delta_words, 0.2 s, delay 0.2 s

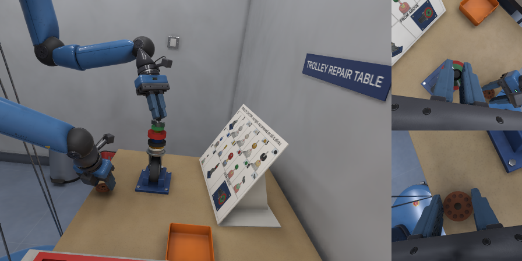R -235 467 748, 12 82 56, 98 0 -21, 44. L -85 240 805, 35 82 -45, -79 0 -61, 15. Base. Camera 499, 4 33 94, 99 -12 0

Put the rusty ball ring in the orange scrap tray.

R right 30 up 57 near 22 cw 5 close 9 L left 1 up 2 near 1 tipaway 0 close 15 B500500500
